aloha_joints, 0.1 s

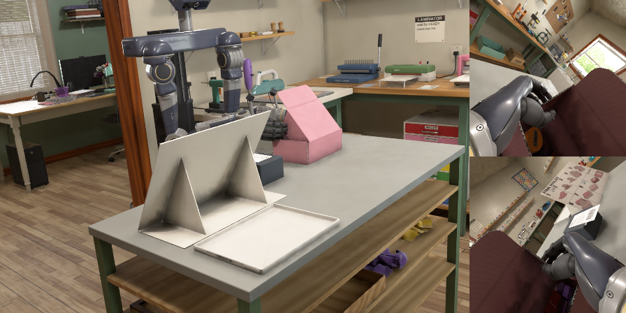R joints -62 10 27 91 -84 -55 164, 562 -51 985, 95 32 -6, 32 -95 0, 0, tips 15 38 124, 21 54 125, 4 53 125, -12 49 121, -26 49 109. L joints -8 -2 -12 101 -73 -39 158, 562 151 978, 93 -35 -8, -35 -94 -1, 24, tips 14 -28 124, 21 -68 125, 4 -66 125, -13 -62 121, -26 -69 109. Torso joints 590. Base. Camera 1645 -1495 1385, -66 70 -27, 74 66 -9
[-0.146, -0.028, -0.204, 1.761, -1.270, -0.673, 2.749, 0.25, 0.014, -0.028, 0.124, 0.021, -0.068, 0.125, 0.004, -0.066, 0.125, -0.013, -0.062, 0.121, -0.026, -0.069, 0.109, -1.084, 0.175, 0.465, 1.585, -1.473, -0.955, 2.863, 0.00, 0.015, 0.038, 0.124, 0.021, 0.054, 0.125, 0.004, 0.053, 0.125, -0.012, 0.049, 0.121, -0.026, 0.049, 0.109, 0.590, 0.000, 0.000, 0.000]

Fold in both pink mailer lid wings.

[-0.147, -0.035, -0.204, 1.766, -1.269, -0.673, 2.749, 0.25, 0.015, -0.028, 0.124, 0.021, -0.067, 0.125, 0.004, -0.067, 0.125, -0.013, -0.067, 0.122, -0.028, -0.075, 0.108, -1.084, 0.177, 0.465, 1.575, -1.460, -0.948, 2.856, 0.00, 0.018, 0.056, 0.117, 0.020, 0.040, 0.120, 0.004, 0.046, 0.123, -0.012, 0.048, 0.121, -0.027, 0.049, 0.109, 0.590, 0.000, 0.000, 0.000]
